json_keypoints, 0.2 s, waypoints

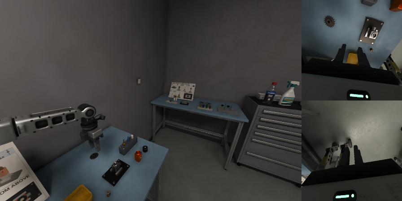R 327 -298 212, 0 0 -100, 0 -100 0, 14. L 338 503 160, 0 -1 -100, 1 -100 1, 35. Base. Camera 121 46 564, 82 47 -33, 49 -87 0
{"right": {"points": [327.5, -298.3, 332.2, 327.4, -281.3, 212.2, 327.2, -315.5, 212.2]}, "left": {"points": [337.9, 504.6, 279.8, 337.9, 475.6, 160.1, 337.4, 530.9, 159.5]}, "base": [0.0, 0.0, 0.000]}

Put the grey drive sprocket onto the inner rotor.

{"right": {"points": [327.4, -298.2, 332.3, 327.2, -281.3, 212.3, 327.0, -315.5, 212.3]}, "left": {"points": [341.9, 554.6, 261.8, 342.3, 527.2, 141.8, 341.8, 582.0, 141.8]}, "base": [-0.1, 0.0, 0.000]}
